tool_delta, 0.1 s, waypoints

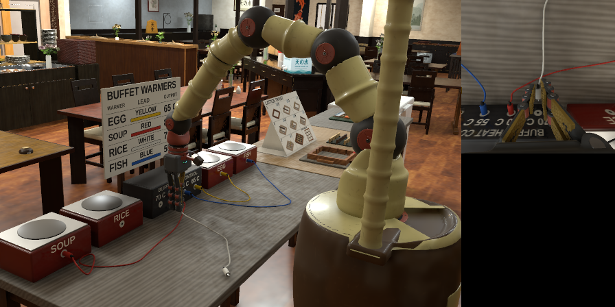R -151 614 1469, 0 100 0, -47 0 -88, 12. Base. Camera 674, 1 28 96, 100 -4 0

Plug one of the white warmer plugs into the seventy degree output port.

R486497503500499501488 B500501500
